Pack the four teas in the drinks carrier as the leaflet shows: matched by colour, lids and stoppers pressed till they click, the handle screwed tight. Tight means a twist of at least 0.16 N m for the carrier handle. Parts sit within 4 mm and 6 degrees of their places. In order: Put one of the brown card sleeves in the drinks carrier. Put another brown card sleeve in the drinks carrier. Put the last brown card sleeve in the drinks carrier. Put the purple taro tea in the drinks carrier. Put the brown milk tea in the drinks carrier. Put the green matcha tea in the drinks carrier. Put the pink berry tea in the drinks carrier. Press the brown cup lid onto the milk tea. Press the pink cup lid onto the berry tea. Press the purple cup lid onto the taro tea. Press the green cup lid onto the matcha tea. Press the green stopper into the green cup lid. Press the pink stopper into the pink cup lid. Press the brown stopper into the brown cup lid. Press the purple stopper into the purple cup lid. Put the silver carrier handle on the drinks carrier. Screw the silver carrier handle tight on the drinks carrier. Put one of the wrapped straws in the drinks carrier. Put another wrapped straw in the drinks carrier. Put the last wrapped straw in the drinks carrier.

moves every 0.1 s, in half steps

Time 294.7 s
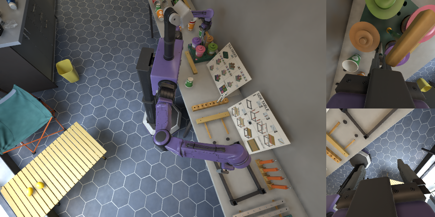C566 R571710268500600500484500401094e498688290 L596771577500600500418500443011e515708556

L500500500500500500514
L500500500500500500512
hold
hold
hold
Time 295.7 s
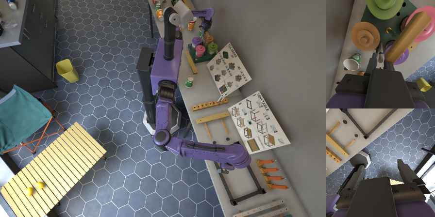C566 R571710268500600500484500401094e498688290 L596767577500600500418500443023e515708556

L500392496500498500500
L501390482500496500500
L504402461500492500500
L510434427499486502500
L515462393499480502500
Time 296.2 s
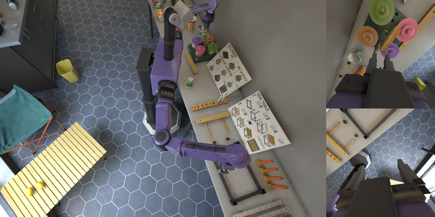C566 R571710268500600500484500401094e498688290 L597749570501600500421501439023e515706556

L518484369499474502500
L518494356500472500500
L520500350499472502500
L521502348499472502500
L519506347499470502500
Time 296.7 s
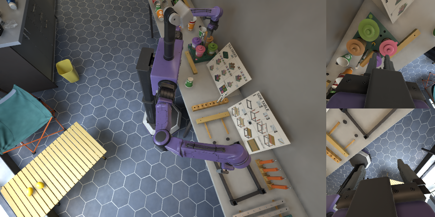C566 R571710268500600500484500401094e498688290 L601747543500600501433501426023e518704556

L518508349497470501500
L518510349498470499500
L520512350498470499500
L520512350498472499500
L520512350497472501500
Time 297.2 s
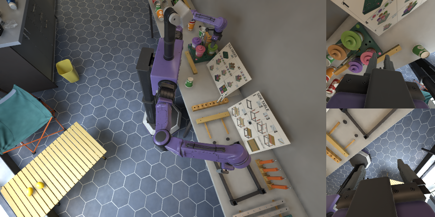C566 R571710268500600500484500401094e498688290 L605749513501600501450501414023e531703555

L520512350497472501500
L520512350497470501500
L518512349498470499500
L518512349498472499500
L518512349498472499500e613492436
